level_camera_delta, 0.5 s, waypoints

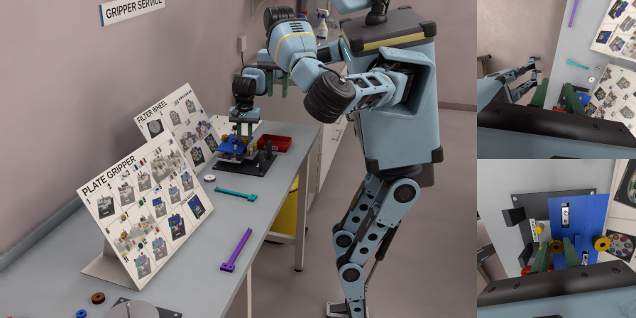R 14 726 1645, 0 100 0, -98 0 18, 27. L 109 436 1321, 0 100 -1, -94 1 33, 32. Base. Camera 828, -1 44 90, 100 1 0

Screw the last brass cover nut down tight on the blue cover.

R499500501500621500473 L500500500
